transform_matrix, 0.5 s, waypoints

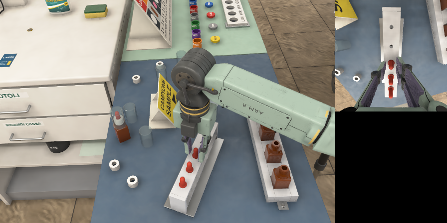R 672 169 98, 0 0 -100, -92 40 0, 26. Base. Camera 697 639 715, 5 -70 -71, -100 1 -8
matrix: -0.401 -0.916 -0.001 0.672 -0.916 0.401 0.001 0.169 -0.001 0.001 -1.000 0.098; gripper: 0.026
base: 0.000 0.000 0.000

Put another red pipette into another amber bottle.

matrix: -0.401 -0.916 0.002 0.672 -0.916 0.401 0.000 0.169 -0.001 -0.002 -1.000 0.095; gripper: 0.008
